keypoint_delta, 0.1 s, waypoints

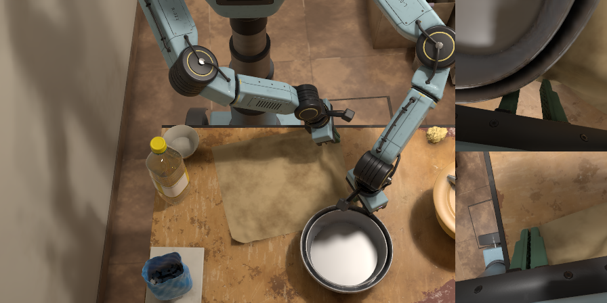R 197 1452 775, 43 90 0, -2 0 -100, 2. L 246 1445 575, 0 100 0, -44 0 90, 28. Camera 1468, -6 89 45, 100 7 0

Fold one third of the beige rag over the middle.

R498504499500500493500500502 L494498505501500497499500507
